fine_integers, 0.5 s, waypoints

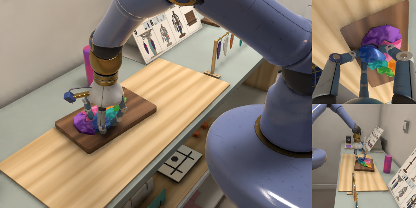R 495 151 54, 13 1 -99, 52 -85 6, 45, tips 0 -21 147, 41 24 146, -20 12 147. Base. Camera -28 638 640, 47 -65 -60, -81 -59 0
49467,15107,5394,29873,8525,1963,4492,0,-2068,14676,4120,2385,14599,-1999,1156,14676,0,0,0

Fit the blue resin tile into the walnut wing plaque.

49660,15150,4909,29918,8319,1951,3022,0,-1704,14553,3433,2006,14539,-1334,857,14448,-4,-1,0
